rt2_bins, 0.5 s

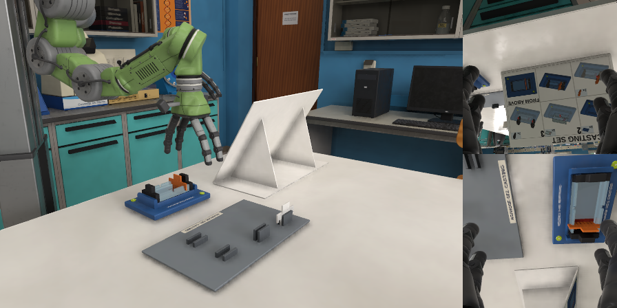R 350 -466 1059, 1 0 -100, -49 87 -1, 126, tips 19 -74 147, 18 74 147, -18 74 147, -18 -74 147. L 484 18 1130, 24 -48 -85, 93 35 7, 126, tips 18 74 147, 18 -74 147, -18 -74 147, -18 74 147. Base. Camera 179 -1302 1297, 30 91 -28, 95 -31 0

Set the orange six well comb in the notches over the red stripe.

1 128 128 128 128 128 128 0 128 128 128 128 128 128 128 128 128 128 128 128 128 128 128 128 128 128 0 128 128 128 128 128 128 128 128 128 128 128 128 128 128 128
